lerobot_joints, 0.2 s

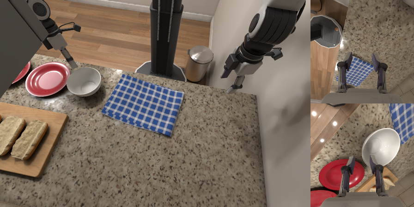R joints 130 22 109 5 -12 17, 545 -316 104, 18 21 -96, 62 74 28, 42. L joints 136 13 98 -15 -38 -67, 569 328 193, 0 0 -100, 94 34 0, 55. Torso joints 796. Camera 925 139 632, -45 -8 -89, -21 98 1
{"right_j1.pos": 129.9, "right_j2.pos": 21.8, "right_j3.pos": 109.0, "right_j4.pos": 4.9, "right_j5.pos": -12.4, "right_j6.pos": 17.4, "right_grip.pos": 43, "left_j1.pos": 136.5, "left_j2.pos": 12.6, "left_j3.pos": 98.0, "left_j4.pos": -15.0, "left_j5.pos": -38.4, "left_j6.pos": -67.0, "left_grip.pos": 57, "t1.pos": 795.7}

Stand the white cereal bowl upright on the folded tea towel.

{"right_j1.pos": 125.2, "right_j2.pos": 19.8, "right_j3.pos": 106.9, "right_j4.pos": 18.8, "right_j5.pos": -10.6, "right_j6.pos": 4.6, "right_grip.pos": 43, "left_j1.pos": 136.4, "left_j2.pos": 12.6, "left_j3.pos": 97.9, "left_j4.pos": -15.0, "left_j5.pos": -38.4, "left_j6.pos": -67.0, "left_grip.pos": 57, "t1.pos": 795.6}
